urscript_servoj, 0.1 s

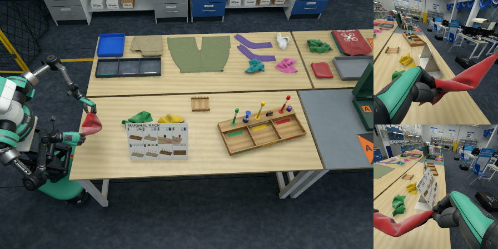R joints 54 42 -12 121 53 -97 62, 514 -191 361, 21 48 -85, 96 -25 9, 0, tips 14 47 122, 22 52 126, 3 46 125, -12 47 122, -28 49 110. L joints 97 54 -87 116 71 -38 83, 512 7 273, -4 -71 -70, -100 8 -2, 0, tips 13 -47 123, 23 -50 126, 4 -50 126, -12 -47 122, -27 -49 110. Torso joints 259. Base. Camera 1069 -1027 1725, 5 53 -84, 100 -9 0
servoj([0.9482, 0.7279, -0.2085, 2.1124, 0.9279, -1.6981, 1.0775]) # right
rq_move(255) # right
set_thumb([0.014, 0.047, 0.122]) # right
set_index([0.022, 0.052, 0.126]) # right
set_middle([0.003, 0.046, 0.125]) # right
set_ring([-0.012, 0.047, 0.122]) # right
set_little([-0.028, 0.049, 0.110]) # right
servoj([1.6863, 0.9439, -1.5215, 2.0263, 1.2472, -0.6686, 1.4403]) # left
rq_move(255) # left
set_thumb([0.013, -0.047, 0.123]) # left
set_index([0.023, -0.050, 0.126]) # left
set_middle([0.004, -0.050, 0.126]) # left
set_ring([-0.012, -0.047, 0.122]) # left
set_little([-0.027, -0.049, 0.110]) # left
set_torso([0.259])
set_base([0.000, 0.000, 0.0000])

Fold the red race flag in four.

servoj([0.9425, 0.7498, -0.2230, 2.1166, 0.9367, -1.7114, 1.0318]) # right
set_thumb([0.020, 0.077, 0.104]) # right
set_index([0.019, 0.028, 0.114]) # right
set_middle([0.005, 0.037, 0.119]) # right
set_ring([-0.012, 0.048, 0.122]) # right
set_little([-0.027, 0.049, 0.110]) # right
servoj([1.7141, 0.9415, -1.5219, 2.0380, 1.2465, -0.7315, 1.4411]) # left
set_thumb([0.020, -0.080, 0.104]) # left
set_index([0.018, -0.028, 0.115]) # left
set_middle([0.005, -0.038, 0.120]) # left
set_little([-0.027, -0.050, 0.110]) # left
